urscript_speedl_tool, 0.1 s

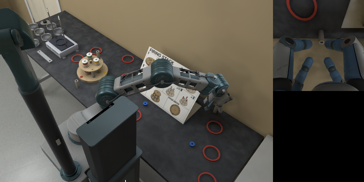R 454 998 818, 30 90 31, -6 -31 95, 46, tips 0 -33 157, 33 0 157, 0 33 157, -32 0 158. Base. Camera 1907, 0 74 67, 100 0 0

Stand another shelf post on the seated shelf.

speedl(in_tool([0.013, 0.030, 0.144, 0.00, 0.00, 0.00]), a=5)
rq_move(181)
set_thumb([0.000, 0.000, 0.000])
set_index([0.000, 0.000, 0.000])
set_middle([0.000, 0.000, 0.000])
set_ring([0.000, 0.000, 0.000])
set_base([0.000, 0.000, 0.00])
